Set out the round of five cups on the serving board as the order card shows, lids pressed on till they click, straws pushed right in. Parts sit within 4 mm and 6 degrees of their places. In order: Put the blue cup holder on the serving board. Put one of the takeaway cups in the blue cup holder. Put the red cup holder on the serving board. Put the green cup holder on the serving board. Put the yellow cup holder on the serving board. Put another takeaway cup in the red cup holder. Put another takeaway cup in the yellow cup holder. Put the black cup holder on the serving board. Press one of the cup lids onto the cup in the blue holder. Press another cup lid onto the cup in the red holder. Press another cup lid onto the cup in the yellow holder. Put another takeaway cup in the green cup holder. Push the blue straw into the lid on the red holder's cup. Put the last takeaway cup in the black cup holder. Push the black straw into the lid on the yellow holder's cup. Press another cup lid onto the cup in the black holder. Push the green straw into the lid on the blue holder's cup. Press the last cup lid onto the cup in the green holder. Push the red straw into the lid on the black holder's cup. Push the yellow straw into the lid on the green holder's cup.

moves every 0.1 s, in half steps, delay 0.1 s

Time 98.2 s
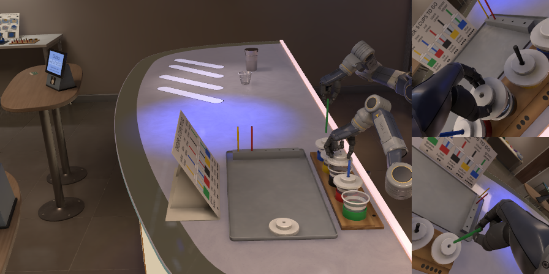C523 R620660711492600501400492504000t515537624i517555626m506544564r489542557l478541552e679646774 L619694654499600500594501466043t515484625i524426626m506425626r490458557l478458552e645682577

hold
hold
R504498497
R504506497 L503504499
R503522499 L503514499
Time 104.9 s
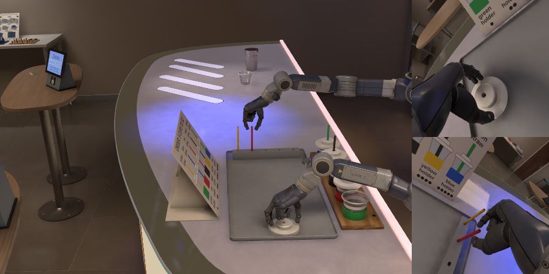C523 R542693727493600501401493509011t515528624i515565626m506544574r490540566l479539559e647657747 L556721587500600500600500502071t515497625i524410626m507410626r490460566l478461560e655685560

hold
hold
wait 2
Rt500504500i501494500 L502500501t500497500i500503500m500504500
R502500501t500505500i501493500 Lt500489500i500511500m500512500
Rt500505500i501493500 Li500511500m500512500
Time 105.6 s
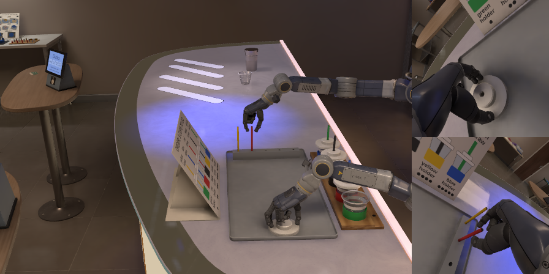C523 R542693727493600501401493509008t515530624i516562626m506544574r490540566l479539559e647657747 L556722587500600500600500502067t515495625i524412626m507412626r490460566l478461560e655685560

Rt500505500i501493500 Lt500490500i500511500m500512500
Rt499504500i500493500 Lt500504500i500512500m500513500
Rt499504500i500494499 L503500499t500501500i499500500m500501500
Rt500502499 Lt501493499i499499499m500499499r500500498l501499498
Rt501508497i501493497m501500498r500500498l500500499 Lt501489499i499498499r500500497
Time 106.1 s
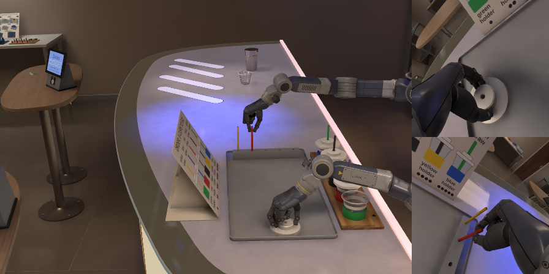C523 R542693727493600501401493509000t515534625i516553626m506544574r490540566l479539559e647657746 L556722587500600500600500502050t515491625i524425626m507426626r490460566l478461559e655685560

Rt501510497m501500497r500500497l500500497 Lt500490499i500503499m500502499r500500497l501499497
Rt501510497m500500497l501500497 Li500505500m500505500r500500497
Rt502509497m500500497r500500497 Li500506500r500500497l500500498
Rm500500497r500500497l501501498 Lr500500497l500500498
R504490500 L504490500m499504499r500500497l500500498
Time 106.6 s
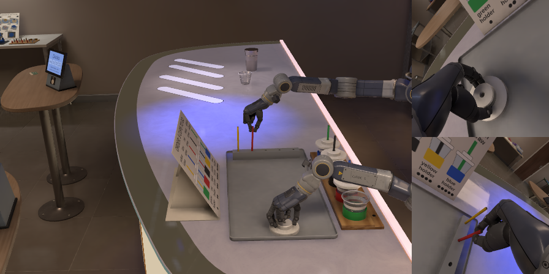C523 R542694727493600501401493509000t515533625i517551625m506544570r490540562l479539556e647657746 L556722587500600500600500502047t515486624i524425626m507425626r490460561l479460555e655685560

R504478500m500500497r500500497l500500498 L504474500
R503460499m500500497r500501497l500500498 L508458502r500499498l500499498
R503442499 L516450504
R510432494m500501497l500501499 L527448505
R522432484500498500500 L538452506r500498499
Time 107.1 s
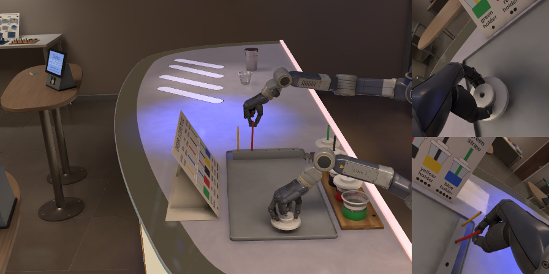C523 R542684727493600501401493509000t515533624i517551625m506544566r490541558l479540553e646652746 L559713588500600500600500502045t515486624i524426626m506425625r490459558l478459553e656682558

R539440468500494500500e508474511 L546458506
R558452449500490500500i500497499r500501499l500501499e516480522 L554466509t501491499i500505499m500504499e517498480
R571464435500488500500 L560470510e522500480
R578476430500488500500 L562476511e523506482
R580486426501488498500 L563482512e521510486
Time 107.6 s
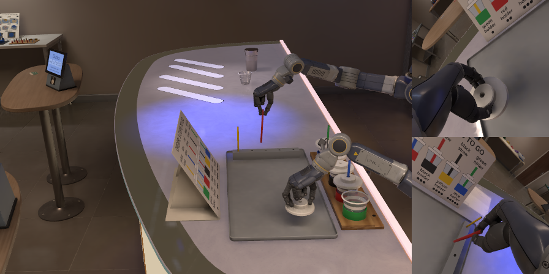C523 R556670714492600500400492501000t515533624i517551625m506545564r490542557l478541552e651647753 L572703590499600500600501502044t515485624i524426625m506426625r490457557l478459552e662683552

R580488426499486497500 L563482512e520508488
R580488426499486497500 L562482511e520508488
R580488426498488499500 L562482511e520508488
R580486426498488499500 L563480512
R580486426499486497500 L563480512
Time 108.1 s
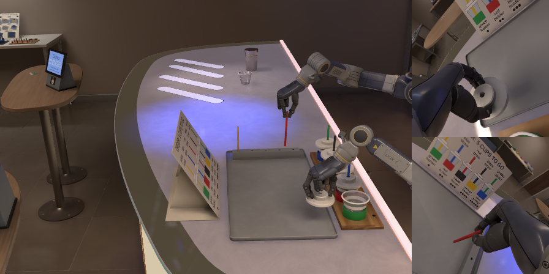C523 R578667693492600499401492490000t515533624i517551625m506545564r490542557l478541552e653646755 L589698593499600500600501502044t515485624i524427625m506426625r490457557l478459552e668686548

R578486425501486498500 L563480512
R578486425500486500500e487486482 L562480511
R579488428498486499500e488478480 L562482511
R579486428499488497500 L563486512
R580486426499488497500 L560492510e515504492
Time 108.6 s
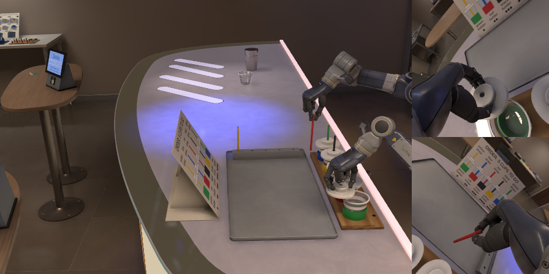C523 R600663673493600498403493477000t515533624i517551625m506545564r490542557l478541552e649642750 L607693596499600500600501502043t515485624i524427625m506426625r490457557l478459552e672688546

R579486428500486500500 L552498508e514502494
R571488435500488500500 L538506506
R559490447501490498500 L524516506
R541494465 L513516505
R518496487498498499500 L507506504t500493500i499504500m501503500
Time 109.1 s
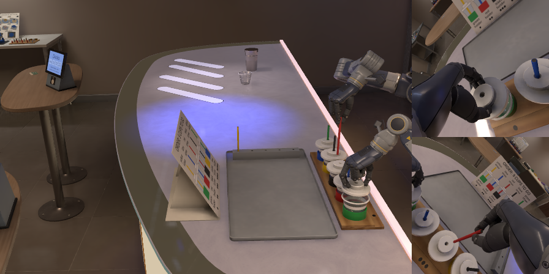C523 R618660655493600498406493467000t515533624i517551625m506545564r490542557l478541552e644636739 L617694598500600500600500502043t515485624i524427625m506426625r490457557l478459552e677691546

R504498500498498499500
R503500504
hold
hold
hold
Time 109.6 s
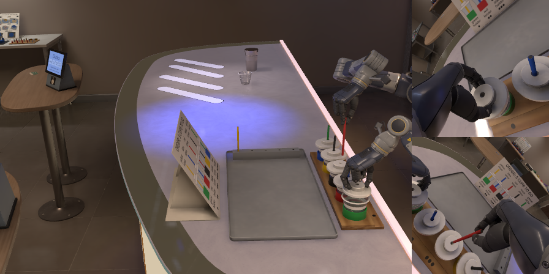C523 R619660655494600498406493466000t515533624i517551626m506545564r490542557l478541552e644637739 L618695598500600500600500502043t515485625i524427626m507427626r490457557l478459552e677691546

hold
hold
R496516503503500499500 L502510501501500503500
R492532503504500500500 L500522500503500504500
R496532500 L501522498
R502526501 L502518501
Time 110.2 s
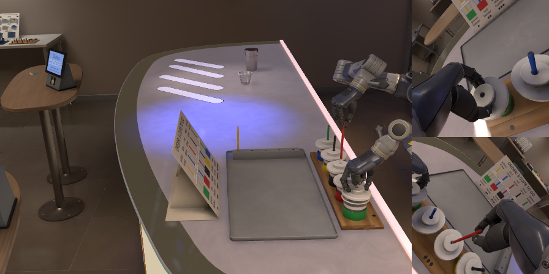C523 R618665655494600500406494466000t515533624i517551626m506545564r490542557l478541552e643639739 L617698598499600502600501502044t515486625i524426626m507426626r490457557l478459552e681694546

R504520502e502506505 L504516502
R502512501 L504512502
R502504501500500500500 L502506501
hold
hold
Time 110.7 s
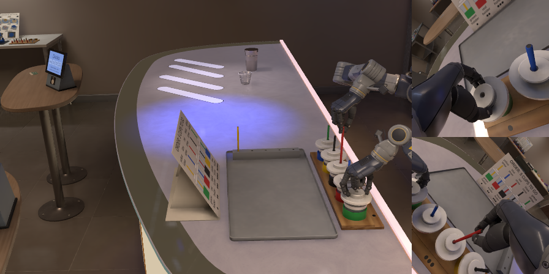C523 R618669655494600500406495466000t515533624i517552626m506545564r490542557l478541552e644640740 L617701598498600502600502502047t514487625i524426626m507426626r490457557l478459552e683697547

hold
R504510502 L504508502
R504522502 L504518502
R502526501 L502520501
R500530500 L502524501
R498554499 L502524501m499505499
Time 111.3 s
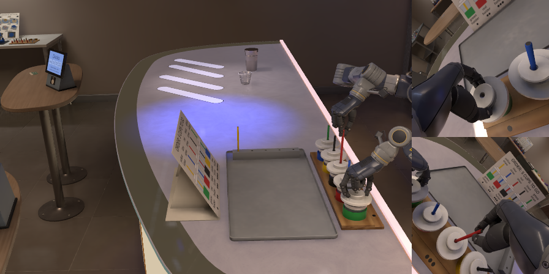C523 R618673655494600500406494466000t515533624i517552626m506545564r490542557l478541552e643644741 L617702598497600502600502502047t514488624i524426626m507426625r490457557l478459552e684698548

R498578499e503538508
R498572499e504532506 L502514501
R501550498e502524505 L503506499
R503522499 L503502499
R504504500 L504502500
